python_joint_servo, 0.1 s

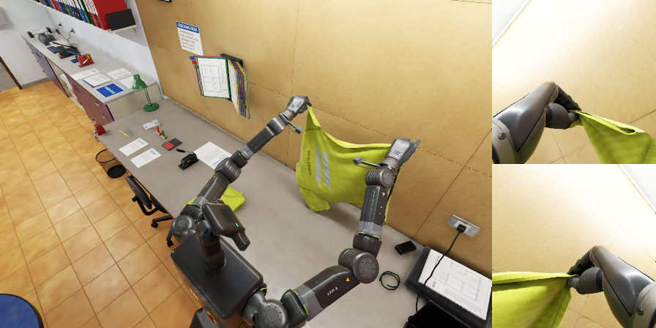R joints 92 20 -49 51 9 -30 44, 795 -216 698, 91 0 -42, 42 0 91, 0, tips 16 39 125, 21 51 126, 5 47 126, -12 46 122, -28 88 110. L joints 95 20 -50 46 15 -26 39, 801 232 709, 91 0 -42, -42 0 -91, 0, tips 12 -43 124, 22 -50 125, 3 -51 126, -12 -47 122, -27 -49 109. Torso joints 381. Base. Camera -173 -370 1359, 49 55 -68, 71 -70 -6
right.servo_j([1.605, 0.342, -0.861, 0.886, 0.153, -0.518, 0.773])
right.gripper.move(0.000)
right.move_thumb(0.016, 0.039, 0.125)
right.move_index(0.021, 0.051, 0.126)
right.move_middle(0.005, 0.047, 0.126)
right.move_ring(-0.012, 0.046, 0.122)
right.move_little(-0.028, 0.088, 0.110)
left.servo_j([1.651, 0.346, -0.881, 0.800, 0.263, -0.456, 0.687])
left.gripper.move(0.000)
left.move_thumb(0.012, -0.043, 0.124)
left.move_index(0.022, -0.050, 0.125)
left.move_middle(0.003, -0.051, 0.126)
left.move_ring(-0.012, -0.047, 0.122)
left.move_little(-0.027, -0.049, 0.109)
torso.move(0.381)
base.move(0.000, 0.000, 0.000)

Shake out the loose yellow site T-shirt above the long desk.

right.servo_j([1.604, 0.342, -0.861, 0.887, 0.151, -0.518, 0.774])
right.move_thumb(0.020, 0.079, 0.102)
right.move_index(0.018, 0.025, 0.113)
right.move_middle(0.005, 0.036, 0.119)
right.move_ring(-0.012, 0.047, 0.122)
right.move_little(-0.028, 0.089, 0.110)
left.servo_j([1.651, 0.346, -0.880, 0.801, 0.262, -0.457, 0.687])
left.move_thumb(0.021, -0.081, 0.101)
left.move_index(0.018, -0.026, 0.113)
left.move_middle(0.005, -0.037, 0.119)
